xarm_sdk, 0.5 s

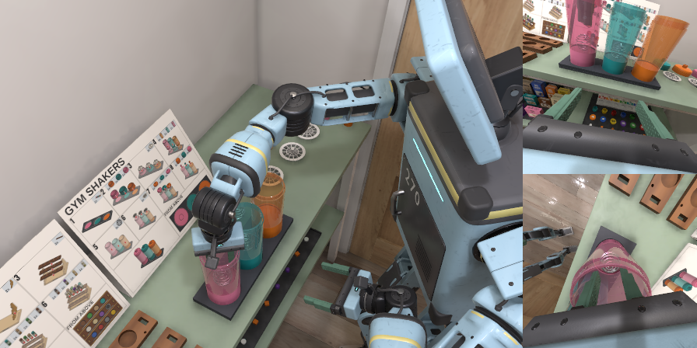R 533 -2 144, 0 0 -100, 100 7 0, 36. L 299 31 61, 78 -54 -31, -57 -82 0, 96. Base. Camera 500 602 1106, -7 -67 -74, -99 11 0
right.set_servo_cartesian([533.3, -2.0, 144.4, -179.9, -0.1, 93.8])
right.set_gripper_position(275)
left.set_servo_cartesian([298.8, 30.8, 60.7, 179.4, -72.0, -34.2])
left.set_gripper_position(744)
base.move(0.0, 0.0, 0.0)

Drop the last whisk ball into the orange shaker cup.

right.set_servo_cartesian([537.0, -7.6, 250.2, -180.1, 0.0, 94.8])
left.set_servo_cartesian([298.7, 30.8, 60.6, 179.4, -72.0, -34.2])
